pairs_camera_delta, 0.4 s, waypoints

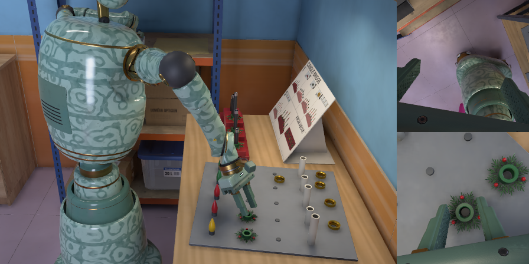R 150 226 1295, 39 91 14, -60 36 -71, 38. L -307 -295 1982, -1 89 47, 72 33 -61, 110. Base. Camera 849, 1 -88 -47

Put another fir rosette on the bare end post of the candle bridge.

R: position x=-1 y=+14 z=+9 rotation rx=-0.1 ry=+0.0 rz=+0.0 | L: position x=+0 y=+0 z=+0 | base forward=+0 left=+0 turn_left=+0.0
